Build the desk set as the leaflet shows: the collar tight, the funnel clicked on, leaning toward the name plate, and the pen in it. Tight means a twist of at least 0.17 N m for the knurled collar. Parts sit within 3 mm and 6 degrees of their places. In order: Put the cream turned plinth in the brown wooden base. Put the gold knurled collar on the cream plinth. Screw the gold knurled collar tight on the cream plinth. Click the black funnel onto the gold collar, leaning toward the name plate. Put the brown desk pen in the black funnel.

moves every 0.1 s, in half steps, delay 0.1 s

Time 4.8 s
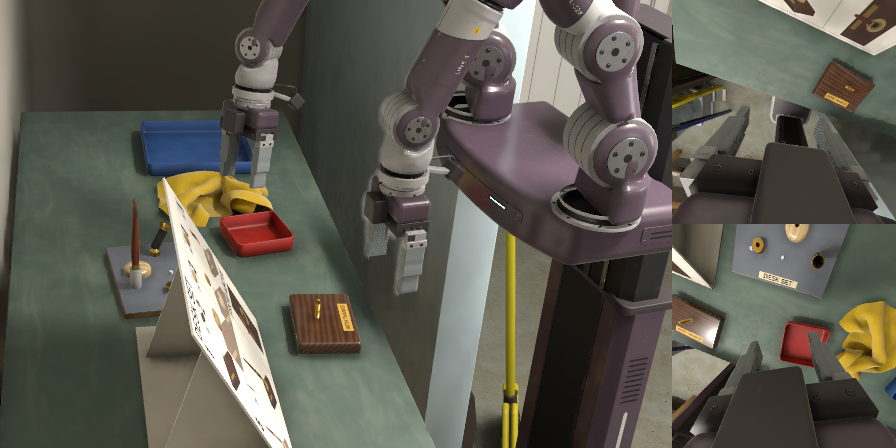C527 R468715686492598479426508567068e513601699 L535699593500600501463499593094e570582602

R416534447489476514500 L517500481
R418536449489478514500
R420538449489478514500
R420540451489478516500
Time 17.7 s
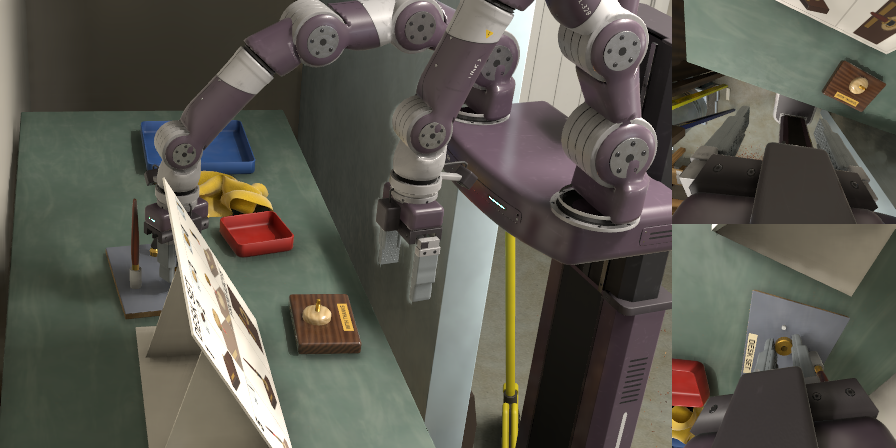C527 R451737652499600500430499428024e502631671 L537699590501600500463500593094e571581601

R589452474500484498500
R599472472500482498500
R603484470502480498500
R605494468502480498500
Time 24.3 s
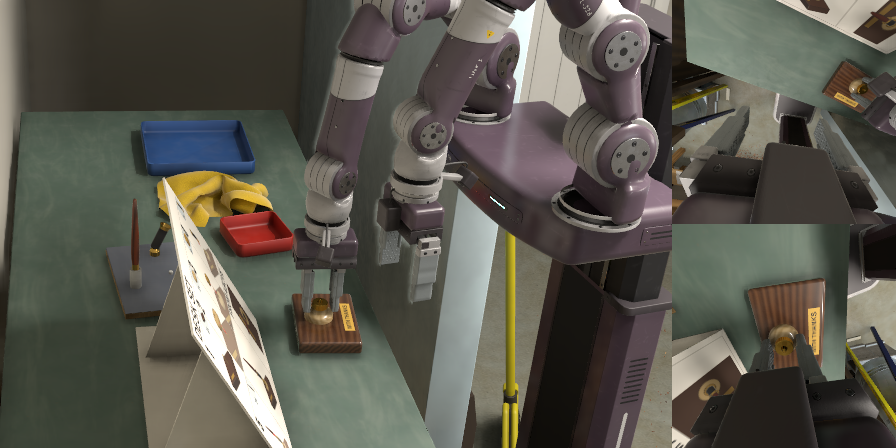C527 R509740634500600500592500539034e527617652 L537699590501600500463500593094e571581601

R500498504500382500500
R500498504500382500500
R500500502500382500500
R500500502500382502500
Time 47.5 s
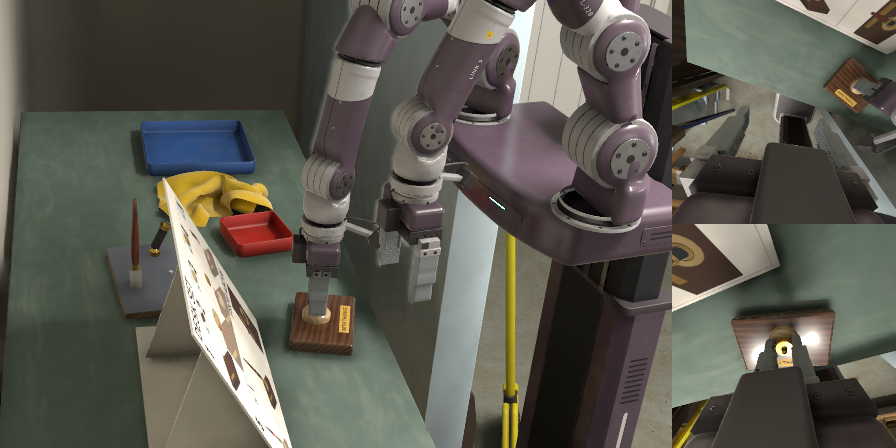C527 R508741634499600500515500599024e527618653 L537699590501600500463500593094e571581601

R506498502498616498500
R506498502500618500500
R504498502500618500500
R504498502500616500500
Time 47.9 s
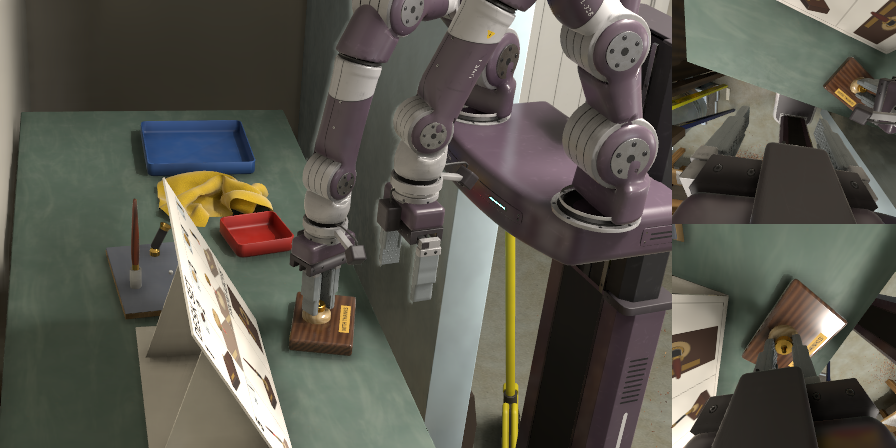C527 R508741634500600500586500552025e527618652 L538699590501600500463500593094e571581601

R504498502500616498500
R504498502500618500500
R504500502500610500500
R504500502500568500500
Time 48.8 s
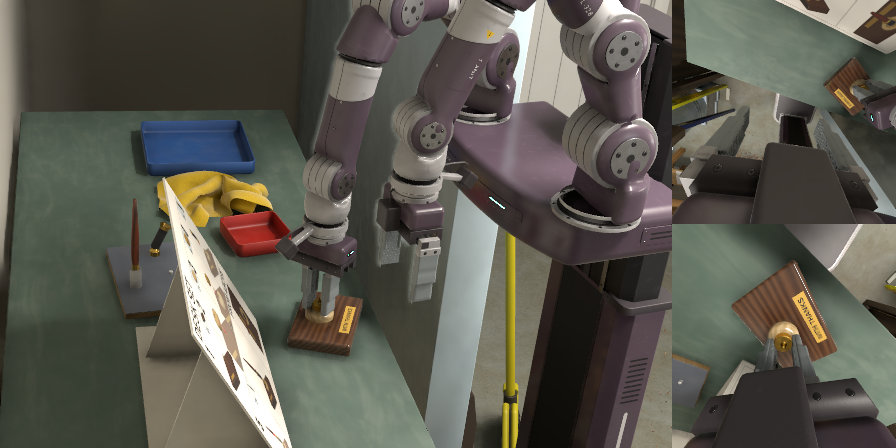C527 R508741634500600500587500450024e527618652 L537699590501600500463500593094e571581601

hold
R506498502
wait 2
Re492498494 Le500500500
Re486494487 Le502502500
R504498502e490496494 Le494498498
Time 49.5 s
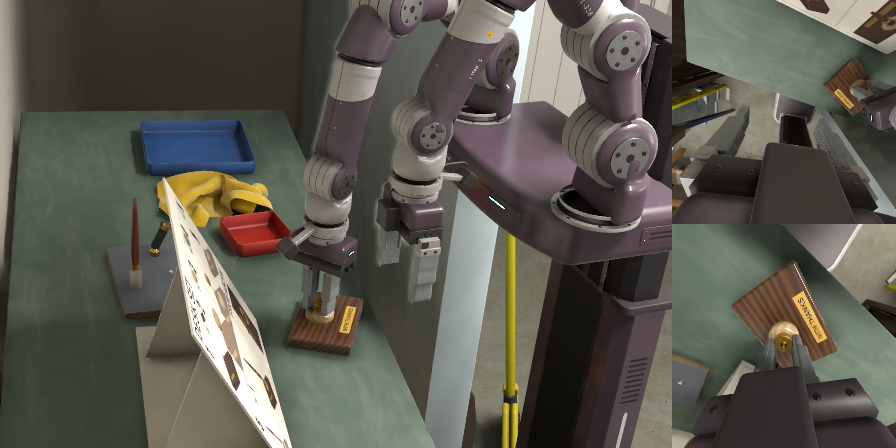C527 R508741634500600500587500450024e526617651 L537699590501600500463500593094e571581601

hold
hold
hold
R502502502
R502504502500502500500
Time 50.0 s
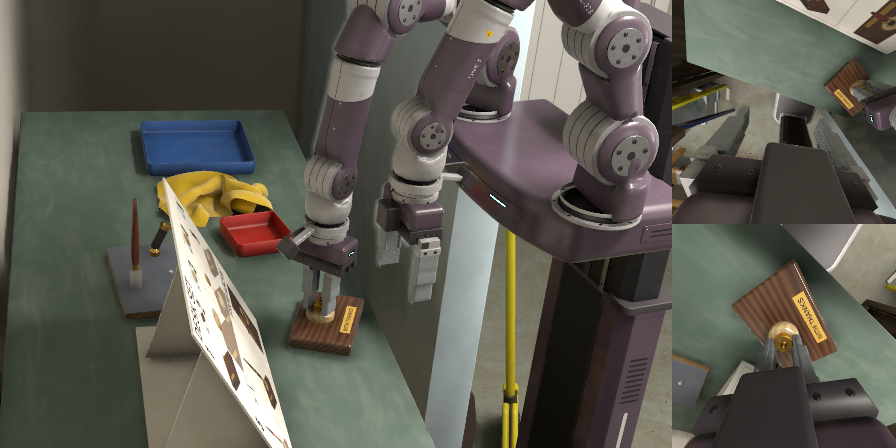C527 R508741634500600500587500450024e526617651 L537699590501600500463500593094e571581601

R502504502500508500500
R502504502500518500500
R502504502500520500500
R502504502498520498500
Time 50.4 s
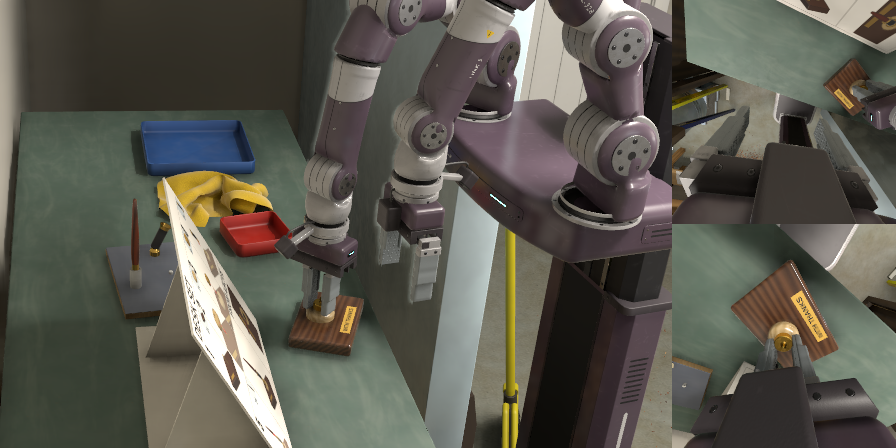C527 R508741634500600500582500443024e525617651 L537699590501600500463500593094e570581601

R504504502498514500500
R504502502500506500500
hold
hold
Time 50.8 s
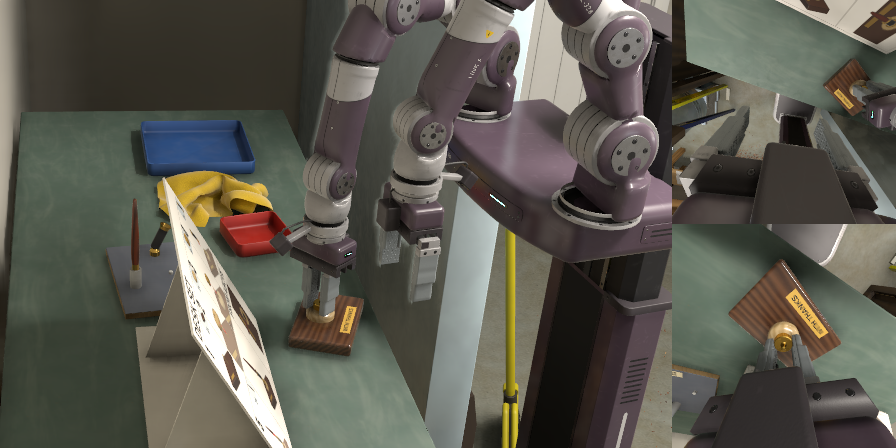C527 R508741634500600499578499438024e525617651 L537699590501600500463500593094e570581601

R504502502500502500515e487498485 Le502500500
R504502502500502500510
hold
hold
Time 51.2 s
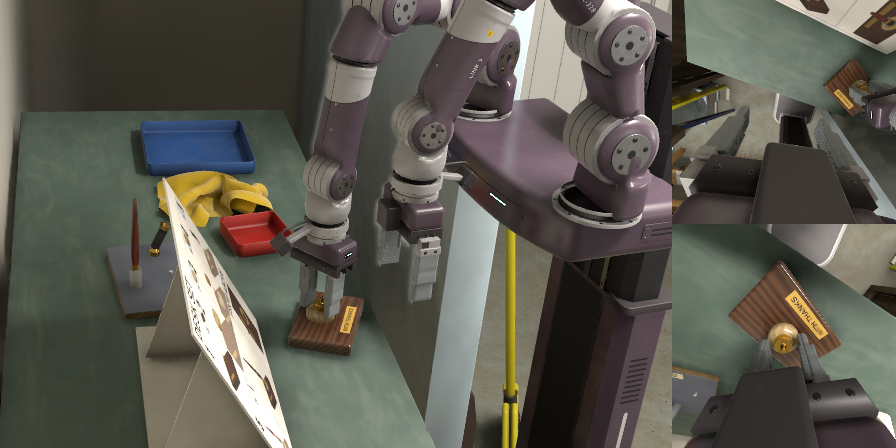C527 R509742634501600499578499437034e524617649 L538699590501600500463500593094e571581601

hold
hold
hold
R502478500
R502458502
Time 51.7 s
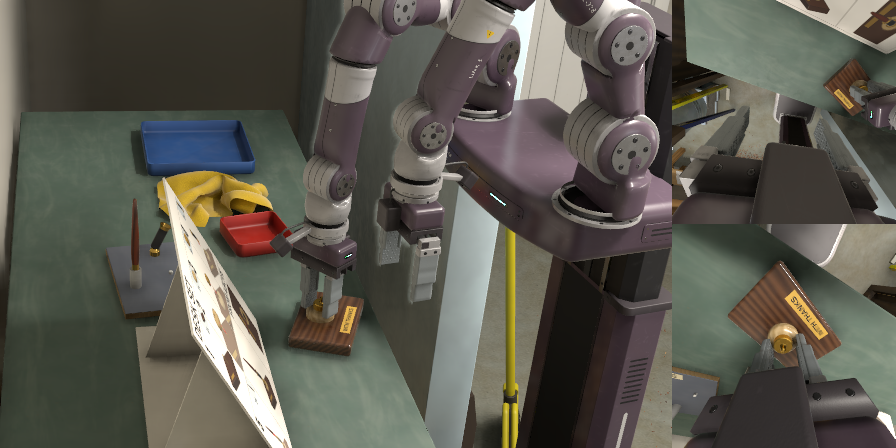C527 R509740634500600499578499437034e524615650 L537699590501600500463500593094e571581601

R500452508500494500505
R493452514502486500500
R483464523502470502497
R468484541502450502500
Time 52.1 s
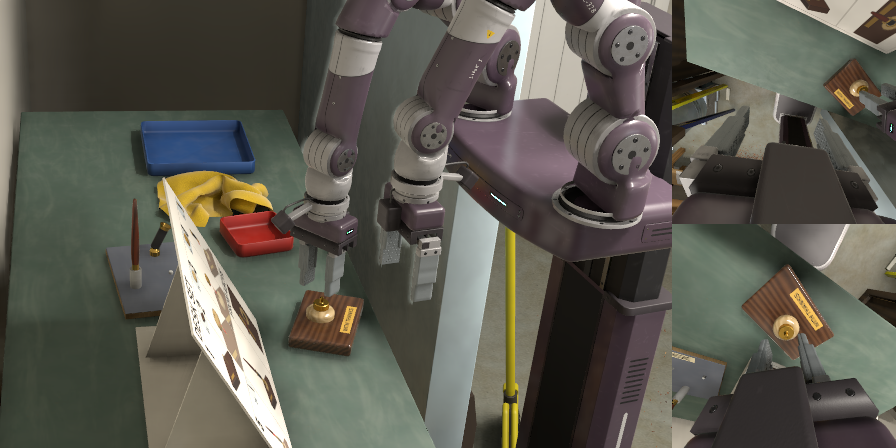C527 R507730637500600500585500447036e525607654 L538699590501600500463500593094e571581601

R456500558504430500500
R447504570504418500500
R443504572504412502500
R443504572506408502500
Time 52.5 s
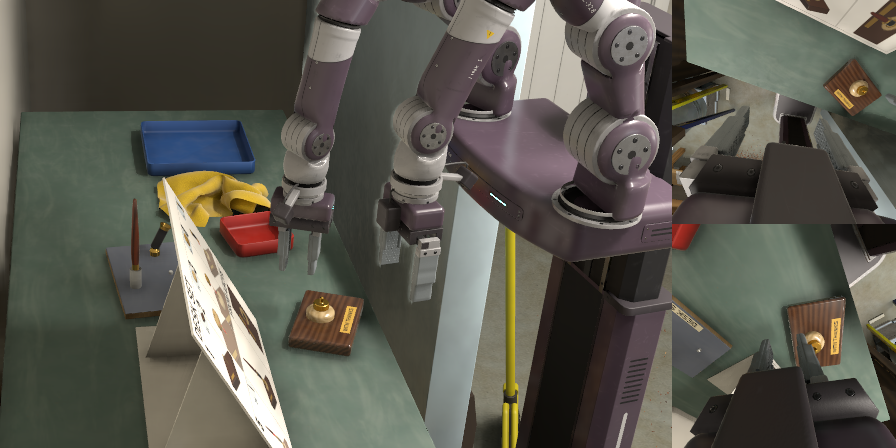C527 R496731651499600501600501503036e518607663 L537699590501600500463500593094e571581601

R441504570506408500500
R437504566506408500500
R433506563506408500500
R428504557506410500500
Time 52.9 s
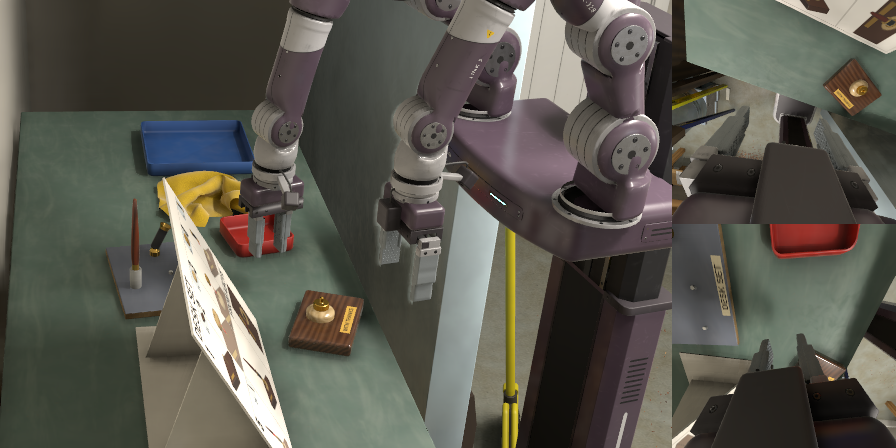C527 R482732665498600504575499567036e510610673 L537699590501600500463500593094e571581601

R426504553508410498500
R422504549508408498500
R418504545508408498500
R418504543508408496500
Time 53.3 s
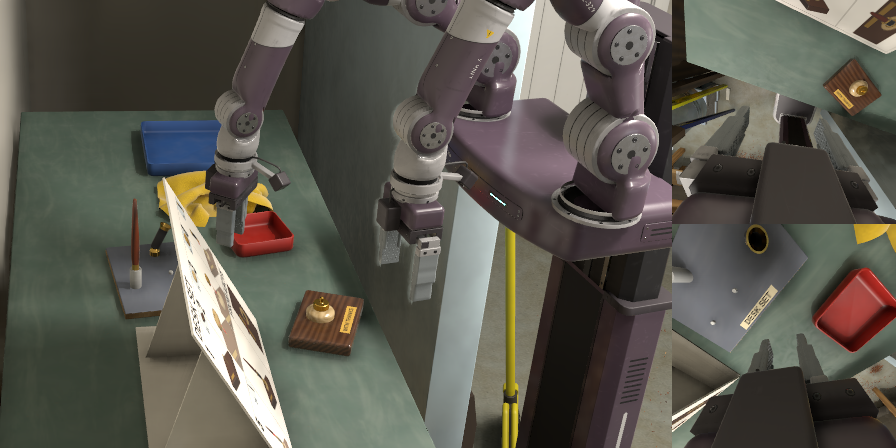C527 R465733676497600506515494599036e503615681 L537699590501600500463500593094e571581601

R422504541508412496500
R426504537506420498500
R441502530506436498500
R459500520504456498500
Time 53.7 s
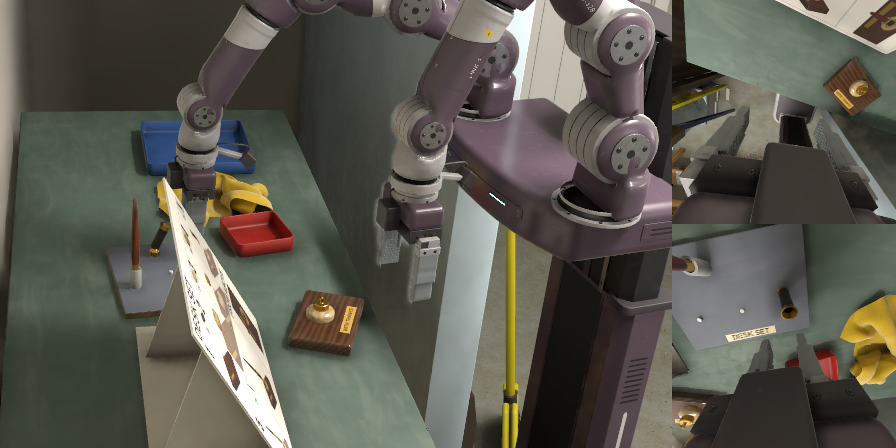C527 R450735685496600509457491590036e497623687 L537699590501600500463500593094e571581601

R480498511502474500500
R492498504
hold
hold
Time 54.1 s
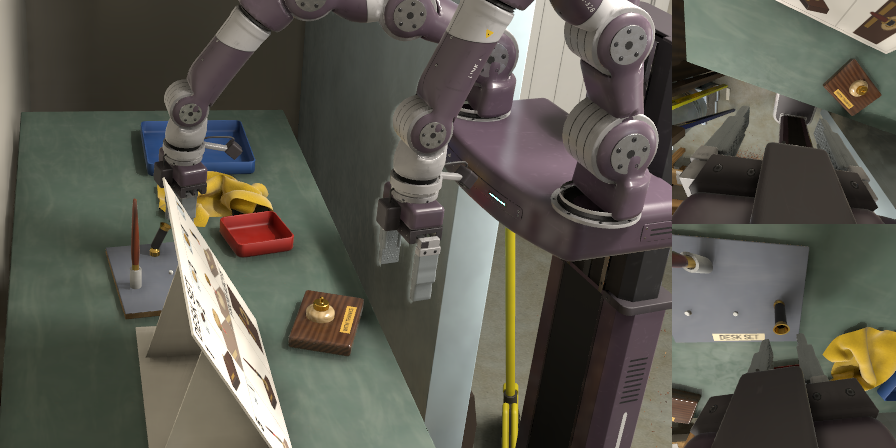C527 R447735686495600509447490584036e496625688 L537699590501600500463500593094e571581601

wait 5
R502498498
hold
R502498500
hold
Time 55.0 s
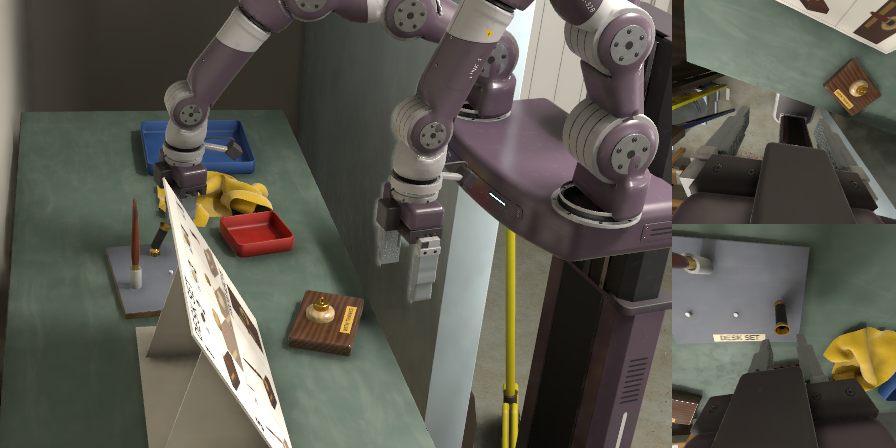C527 R447735686495599509447490584036e496625687 L537699590501600500463500593094e571581601

R500498498502498500508
R490498490506490502500
R479498481508480504500
R469498473512474504500
R469498471514474505500
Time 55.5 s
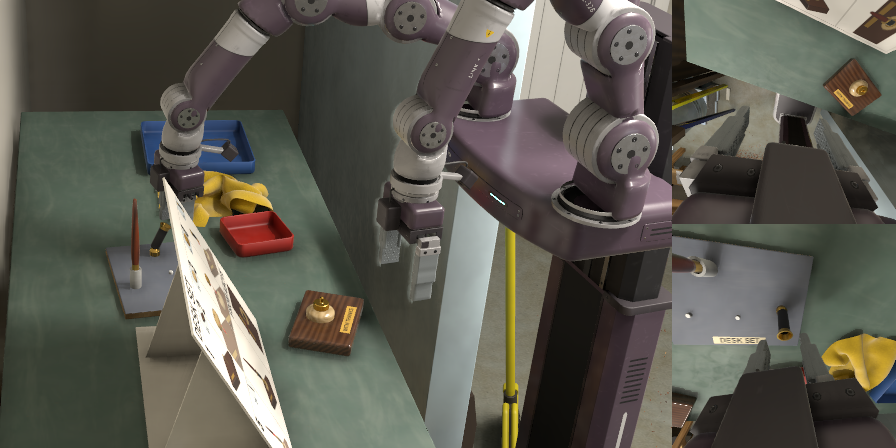C527 R443735683493599513439485578044e496628683 L537699590501600500463500593094e571581601

R475498477510480504500
R484498487506486502500
R494498494
hold
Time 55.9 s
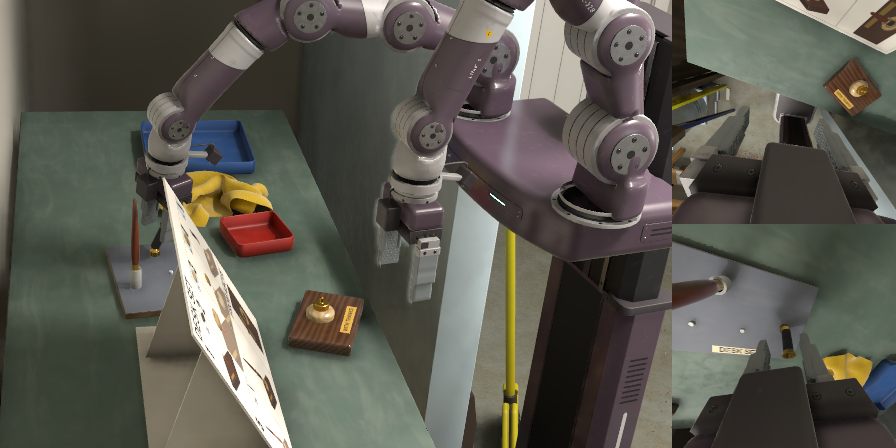C527 R438735679489598519429479568044e496632680 L537699590501600500463500593094e571581601

R502498500500500502500
hold
hold
R498512504500500500492
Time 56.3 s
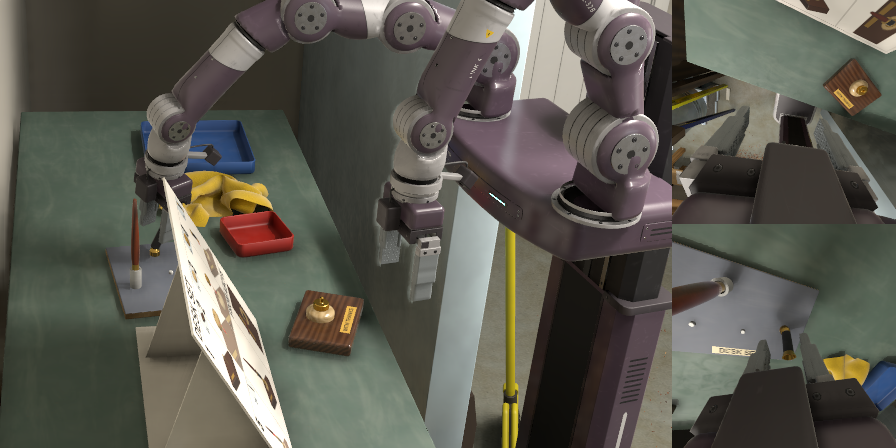C527 R438735679489598519429479568044e496631680 L537699590501600500463500593094e571581601

R494526506
R494534508
R494532508500500502500
R496524506
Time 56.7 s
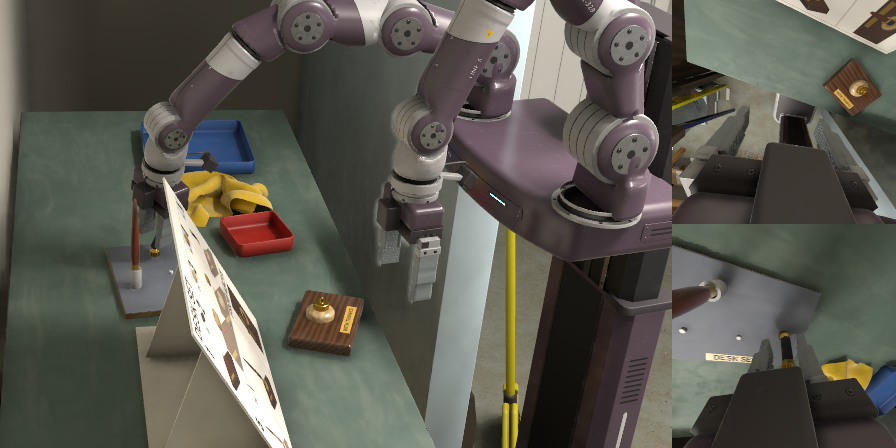C527 R437741680489598519429479568036e494639681 L537699590501600500463500593094e571581601

R498516504
R500508502
hold
hold
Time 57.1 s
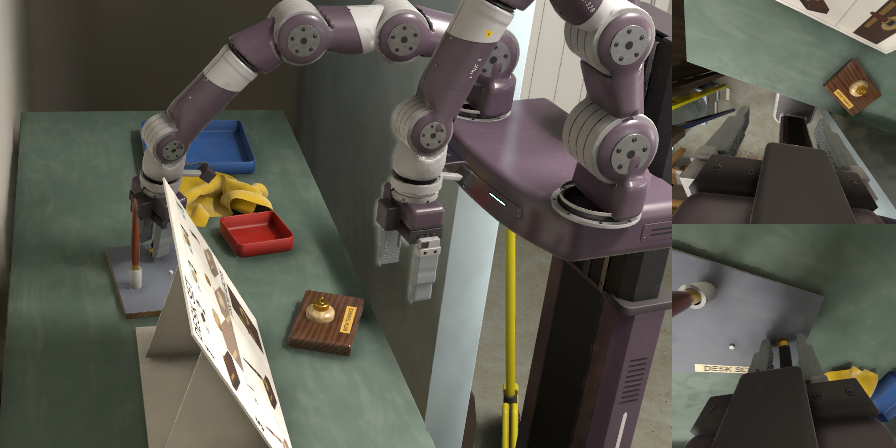C527 R436744681488598519429479568036e494641681 L537699590501600500463500593094e571581601

R504498500500500500489
hold
hold
hold
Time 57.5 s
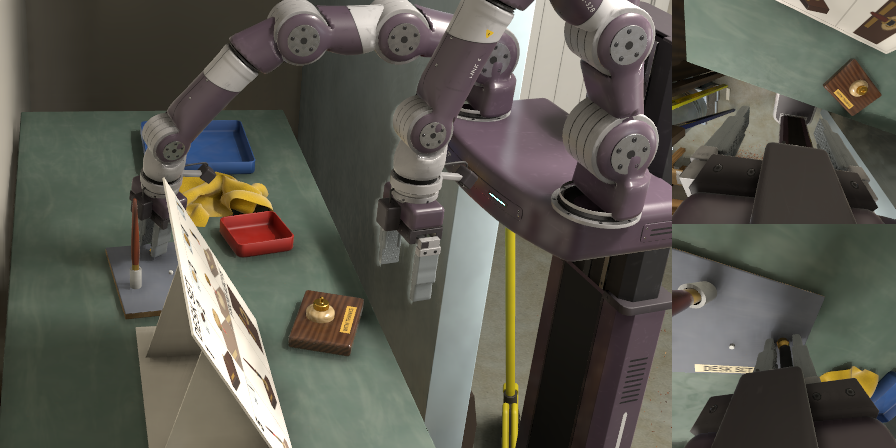C527 R436744681488598519429479568025e494641681 L537699590501600500463500593094e571581601

hold
hold
R502498500500500500475
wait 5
R504474500
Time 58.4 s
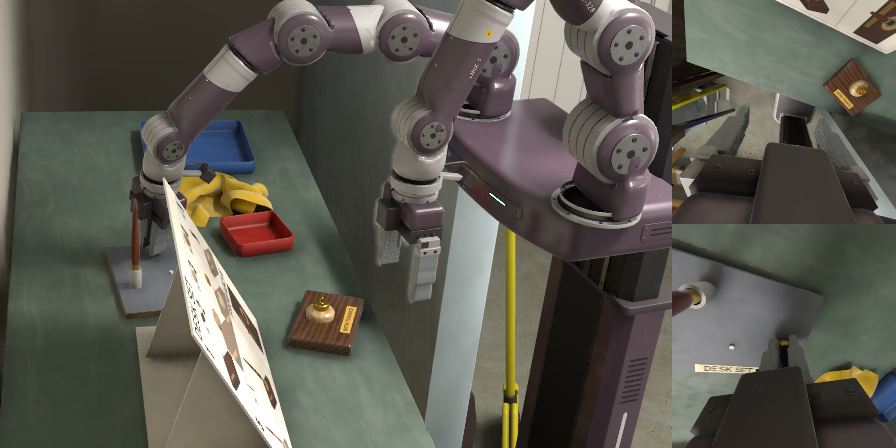C527 R436745681488598519429479568016e494641681 L537699590501600500463500593094e571581601

R508452496
R520444489500504500500
R537450479500506500500
R557464464500510498500
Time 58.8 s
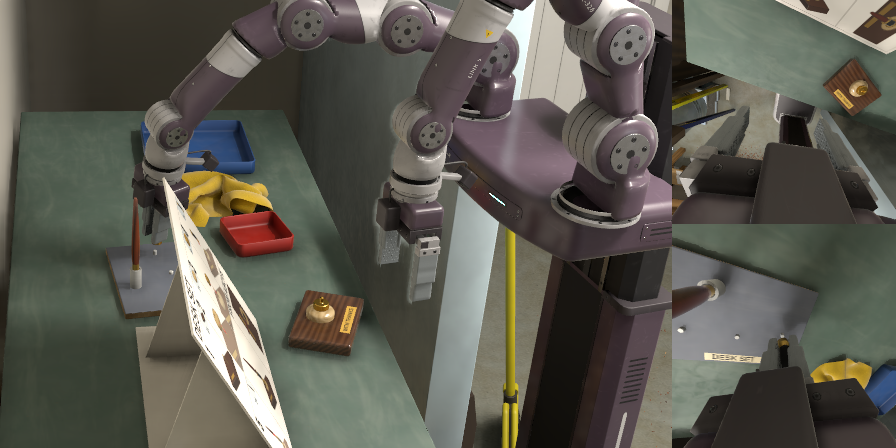C527 R439735679488597519431478569016e497629680 L537699590501600500463500593094e571581601

R574480453498514496500
R584490447498516496500
R588490445500518496500
R590490446500518496500
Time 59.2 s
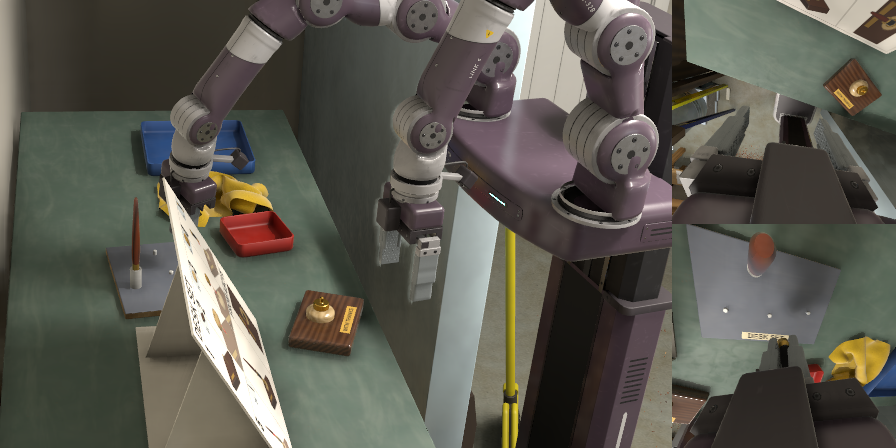C527 R454732669491598519438479576016e503620672 L537699590501600500463500593094e571581601

R590492446498518496500
R590492444498518498500
R590492444500518498500
R590492446500518496500
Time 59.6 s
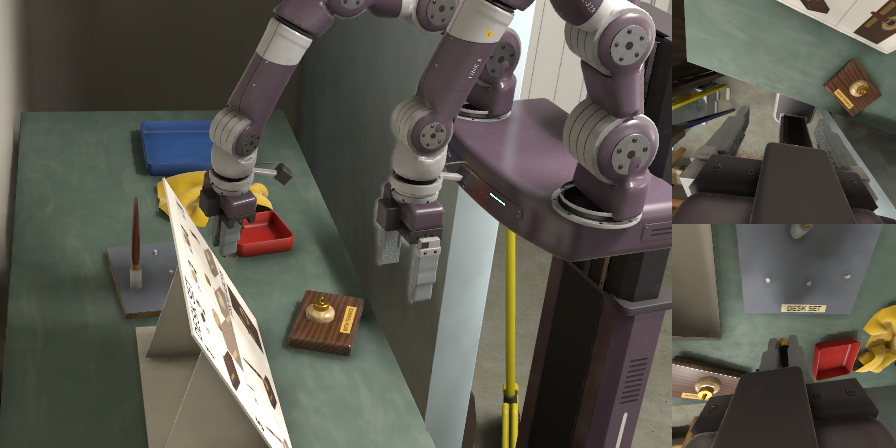C527 R473730656494598520448480583016e512614662 L537699590501600500463500593094e571581601

R588490445500516496500
R590490446500516496500
R588492447500518496500
R580492451500516496500
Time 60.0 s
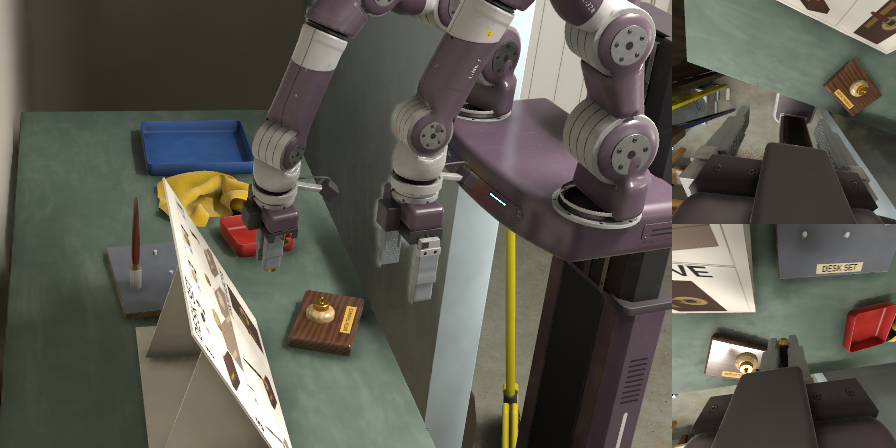C527 R491728643498598521459480589016e522611654 L537699590501600500463500593094e571581601

R570494459500514498500
R551496470498510498500
R533496481498506498500
R516496493500504498500
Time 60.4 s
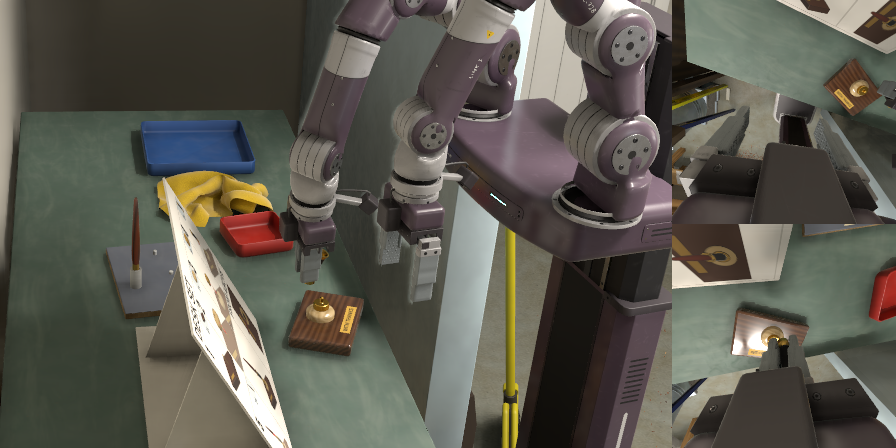C527 R504727635501598521466480592016e528609649 L538699590501600500463500593094e571581601

R506498498
hold
hold
hold
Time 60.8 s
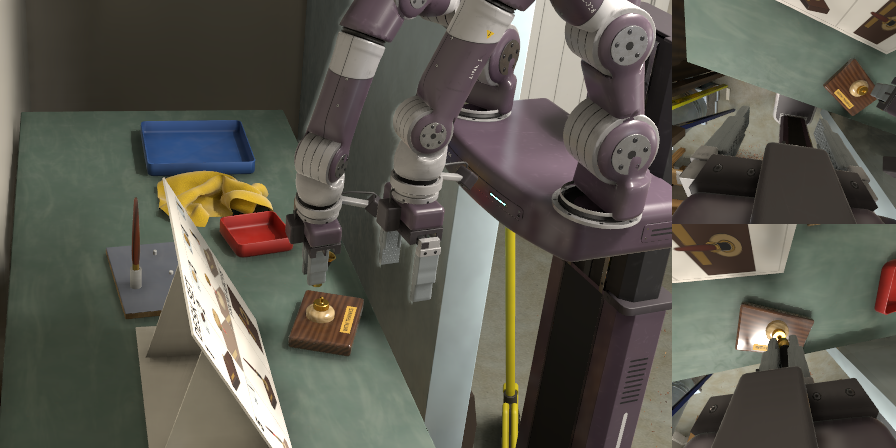C527 R505727634502598521467480592016e528610649 L538699590501600500463500593094e571581601

hold
hold
R500498504
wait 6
R512510504
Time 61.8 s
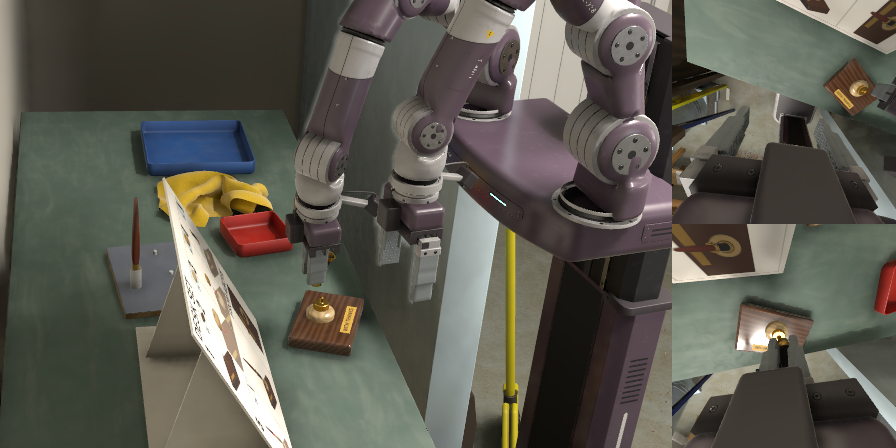C527 R505727635502598521467480592016e528610649 L538699590501600500463500593094e571581601

R520520505
R516524505
R508524502500502500500
R502522502
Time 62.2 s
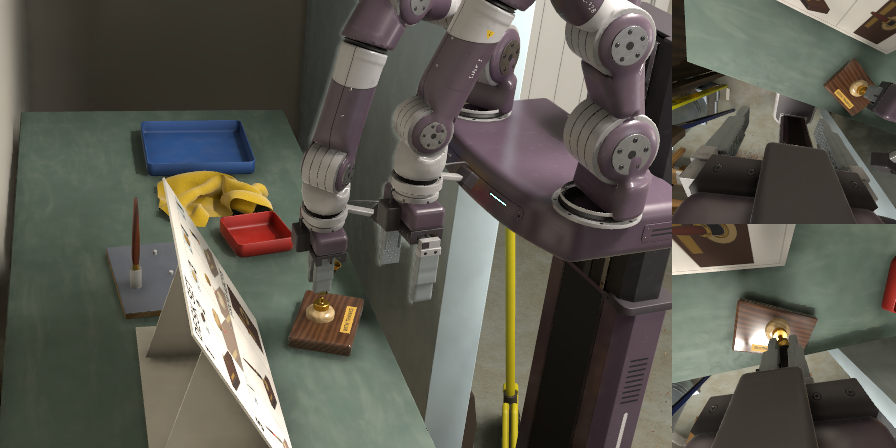C527 R508732635502598522468480593016e528613647 L538699590501600500463500593094e571581601

R500520502
R502520502
R502522502
R502518502
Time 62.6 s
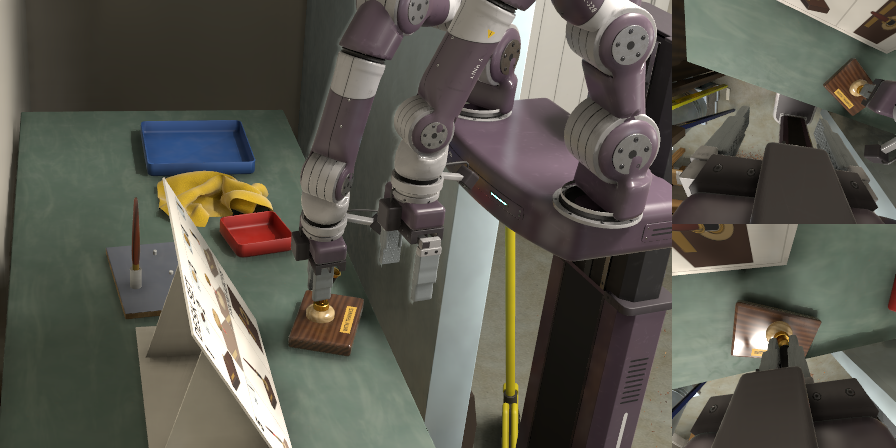C527 R508735635502598522468480593016e527616646 L538699590501600500463500593094e570581601

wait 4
R502504502
R502496502
R502494502
hold
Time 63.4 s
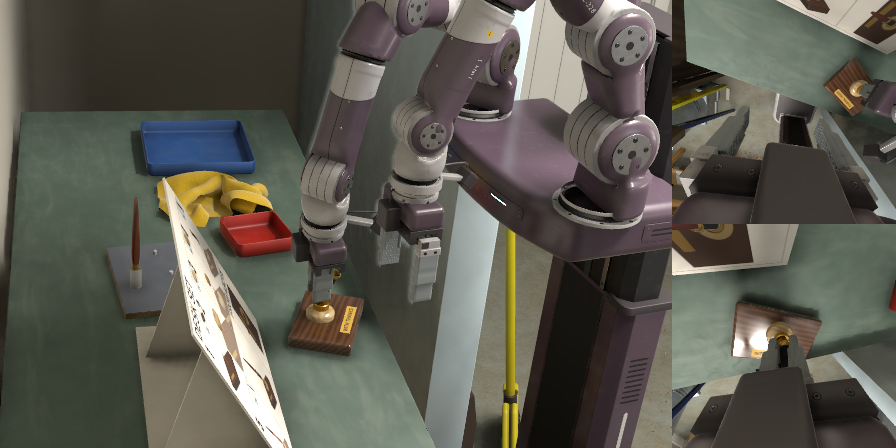C527 R508735635502598522468480593016e527615646 L537699590501600500463500593094e571581601

hold
hold
hold
R502494502500500500521
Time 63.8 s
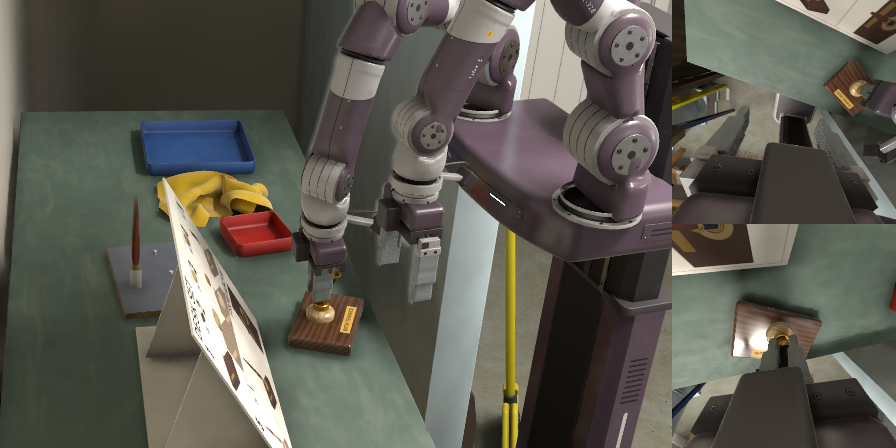C527 R508735635502598521468480593016e527615646 L537699590501600500463500593094e571581601

hold
hold
hold
hold
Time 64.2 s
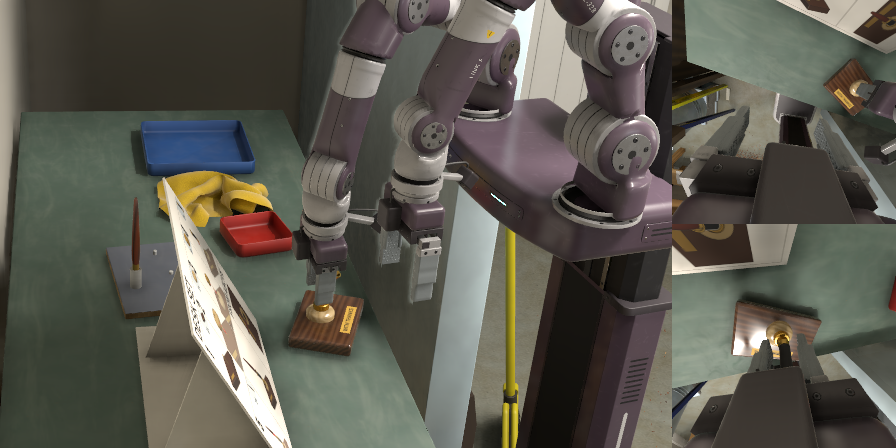C527 R508734635502598521468480593037e528615646 L538699590501600500463500593094e571581601

hold
R500476496
R498456494500500500520
R492450496
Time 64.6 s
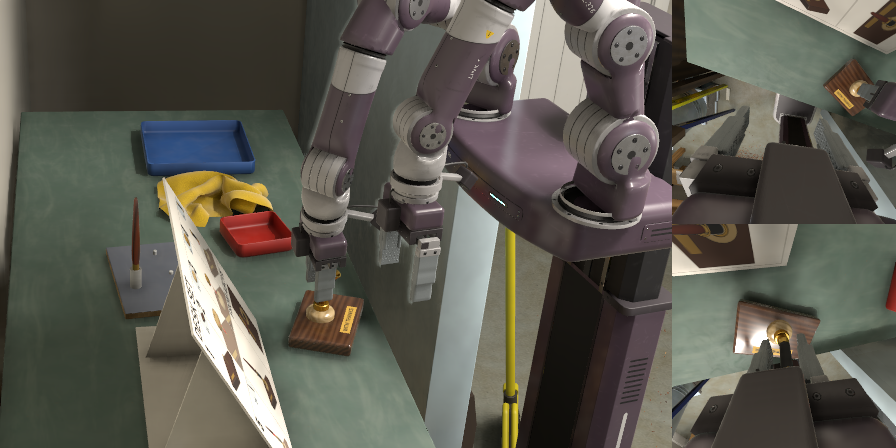C527 R508729634502598521468480593051e529611647 L537699590501600500463500593094e571581601

R480456501498500502500
R457474512494500504500
R437492524492498506500
R421500533490498508500
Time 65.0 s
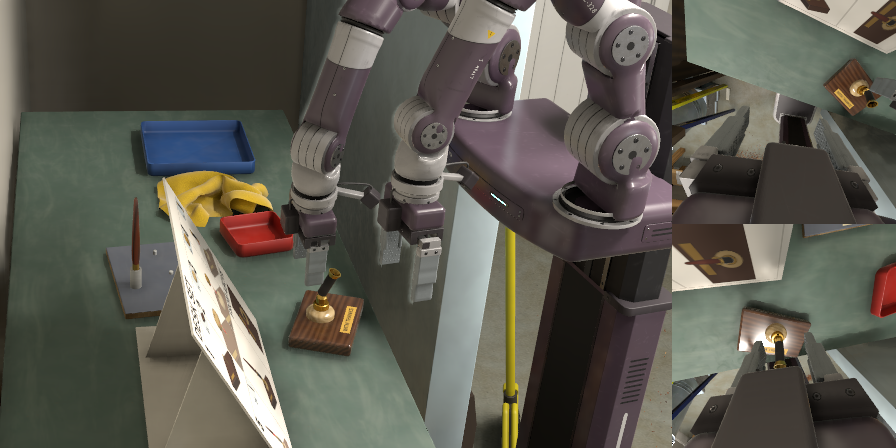C527 R499724636499598518468483593057e526607653 L538699590501600500463500593094e571581601

R410502536488500510500
R406502538488500512500
R404502540488498512500
R404502538488498512500
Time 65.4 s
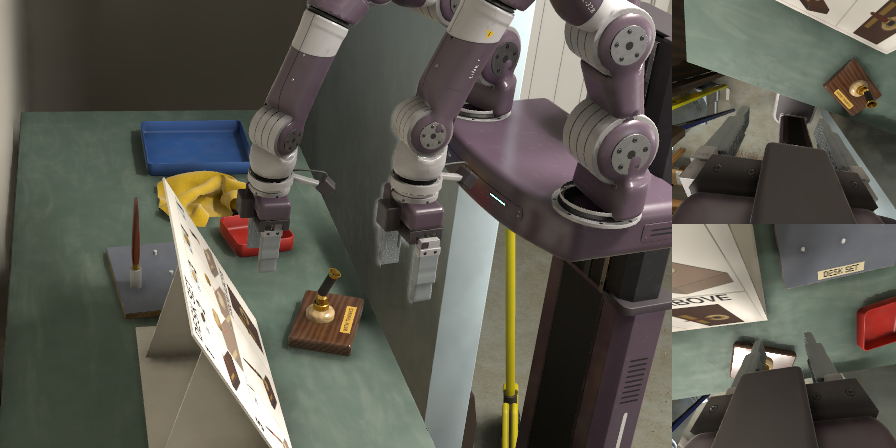C527 R479724645493599508468490594057e516609662 L537699590501600500463500593094e571581601

R404500538488500512500
R404502538488500512500
R406500536488498512500
R415500535490500512500
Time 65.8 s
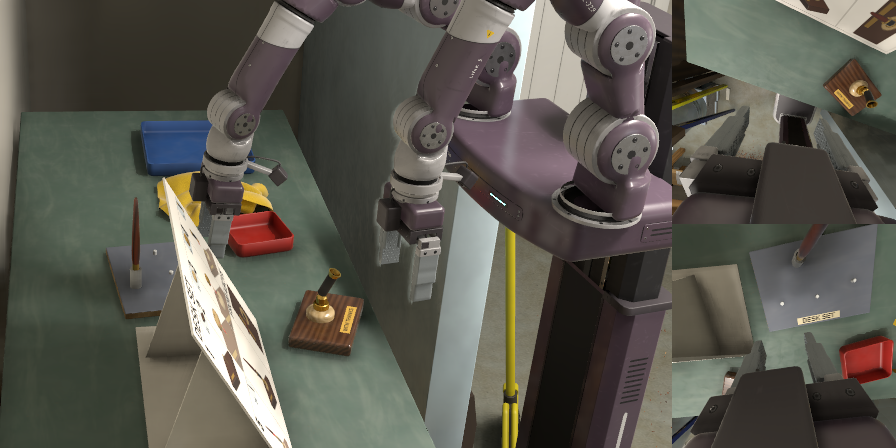C527 R458725653486599499468497595057e508613671 L537699590501600500463500593094e571581601

R427500531490500510500
R447500522492498508500
R467500513
R486498505
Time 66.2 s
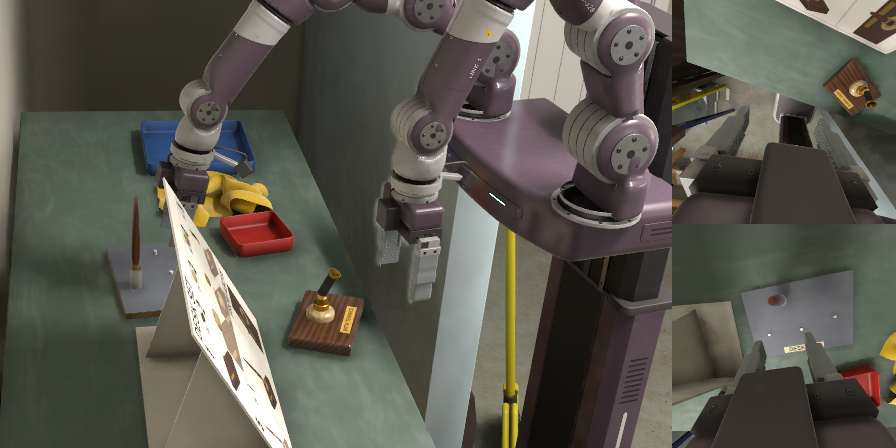C527 R446725658481598493468500595057e503617677 L537699590501600500463500593094e571581601

hold
hold
hold
hold
hold
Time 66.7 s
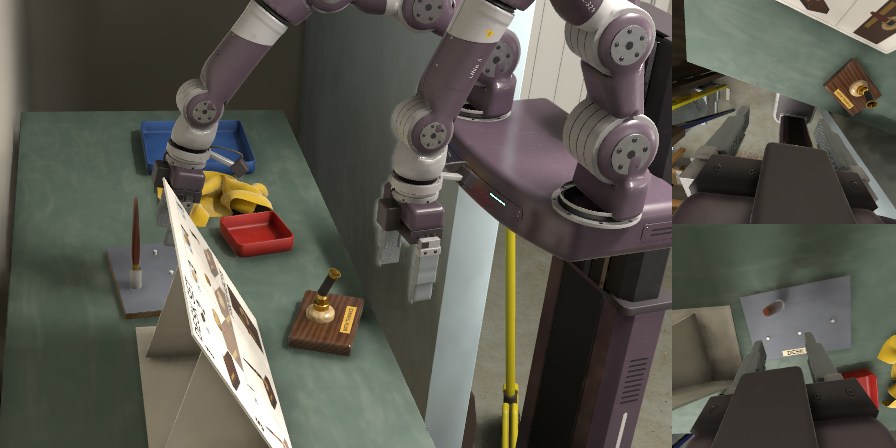C527 R445725658481598493468500595057e503618677 L537699590501600500463500593094e571581601

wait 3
R480500489
R459502480
R451504478
R451502480
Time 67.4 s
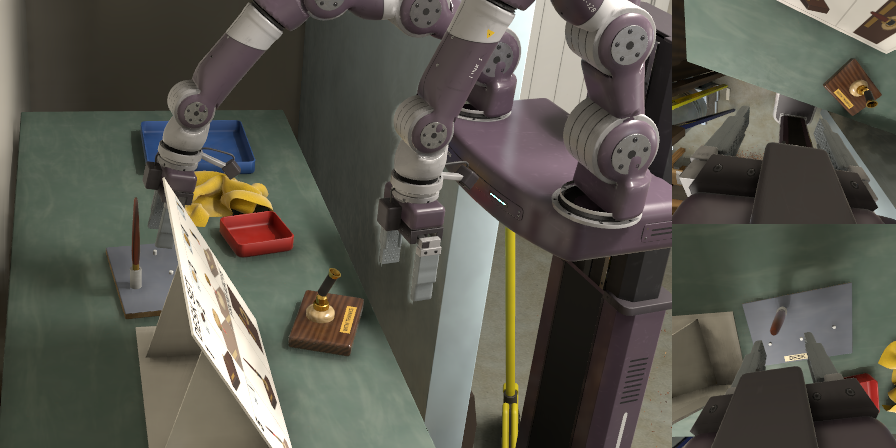C527 R439726656481598494468500595057e500624675 L538699590501600500463500593094e571581601

R461498486500500500500
R472496493
R486496497
hold
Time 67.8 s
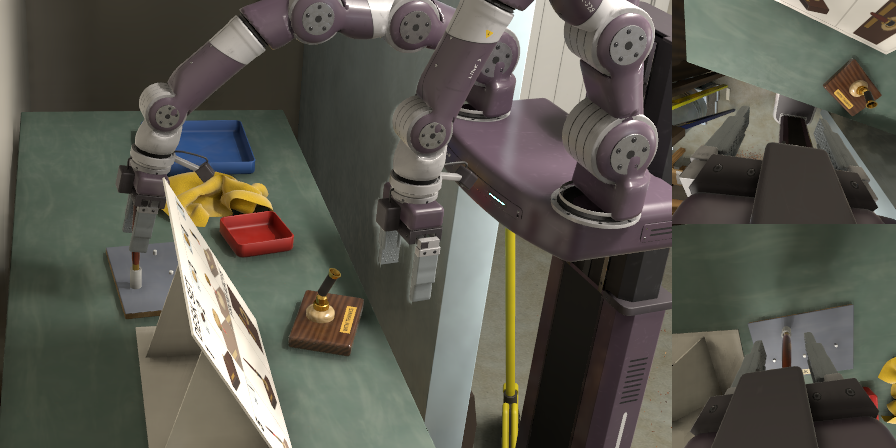C527 R431726653482598494468500595057e498631675 L537699590501600500463500593094e571581601

R502498500
hold
R502498500498500500460
R502498500498500500460
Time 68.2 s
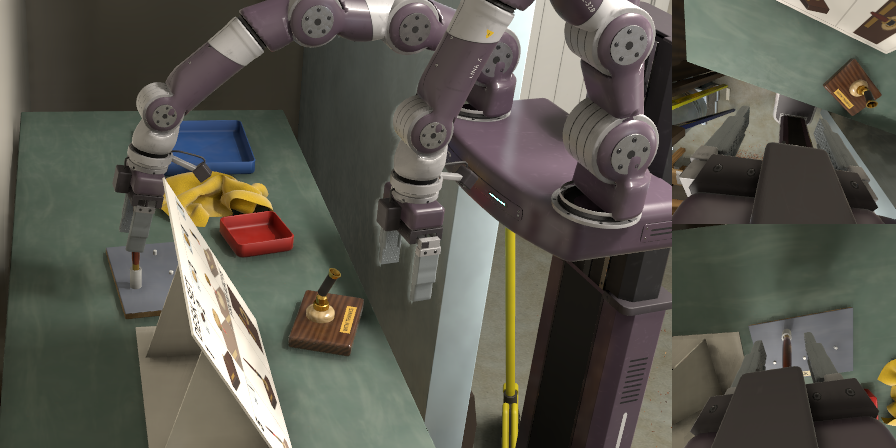C527 R431726653482598493468501595040e498631675 L537699590501600500463500593094e571581601

R502498502500500500461
hold
hold
hold
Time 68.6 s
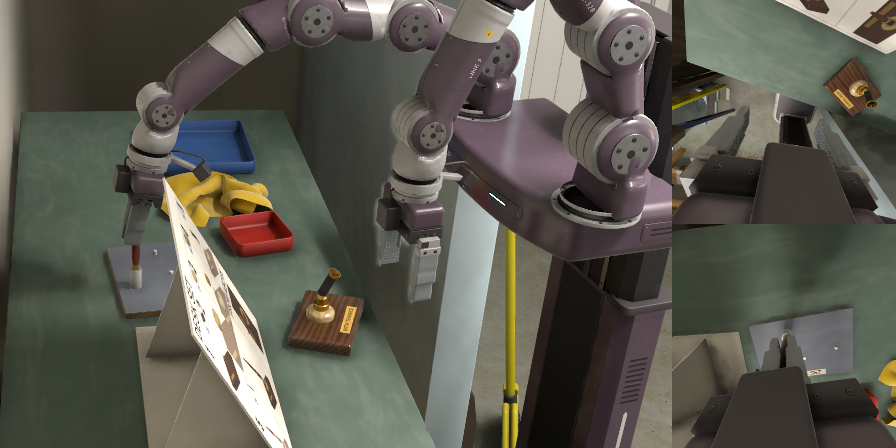C527 R431726653482598493468501595011e498631675 L537699590501600500463500593094e571581601

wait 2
R502474498
R502450498
R504434498
R508430498500498500500
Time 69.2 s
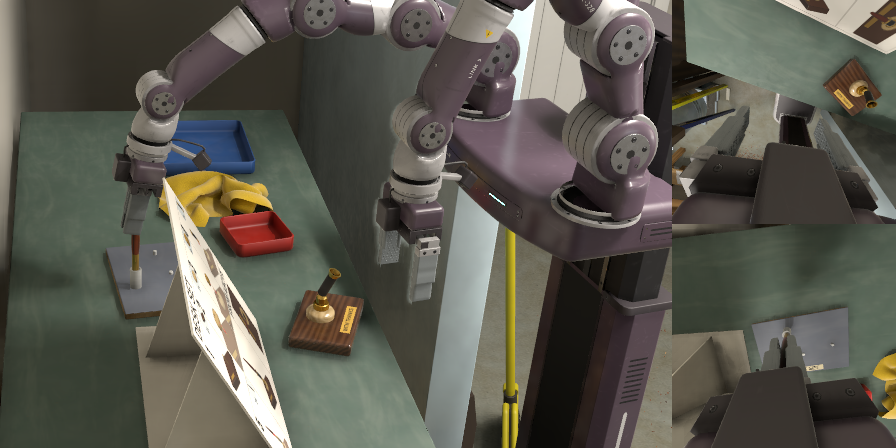C527 R431718653481598493468501595011e499625675 L537699590501600500463500593094e571581601

R520440495502488500500
R536454491506474502500
R563464488512456502500
R585470483514438503500
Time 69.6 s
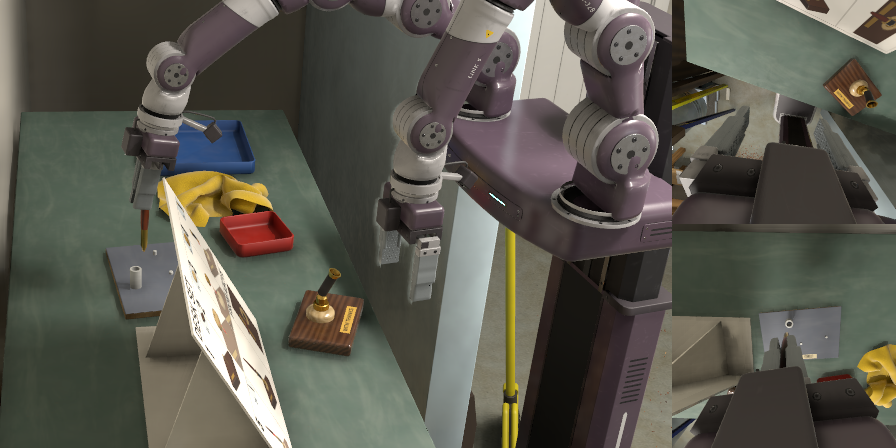C527 R438707651481598494450496587011e505612675 L537699590501600500463500593094e571581601

R599478480516428503500
R605484480518424503500
R607488480518422503500
R607490480518422501500
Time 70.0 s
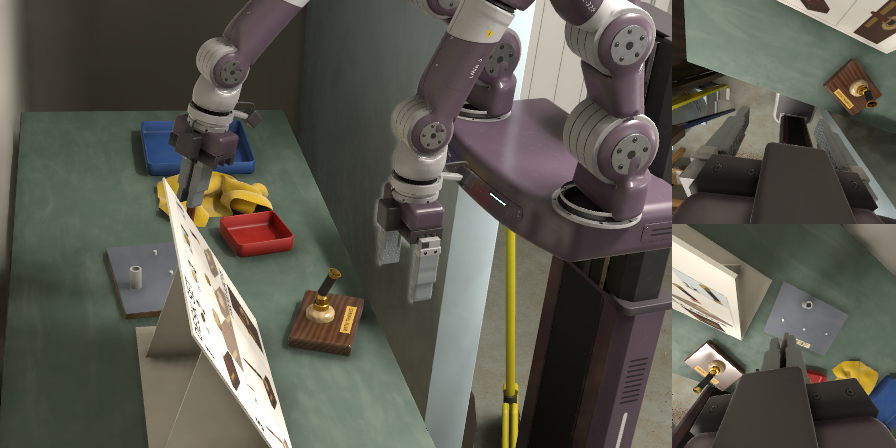C527 R460703646481598495412485545011e517599672 L538699590501600500463500593094e571581601

R605490480518422501500
R605490480518420501500
R607492480518420501500e551462482 Le502500500
R607492478516420501500
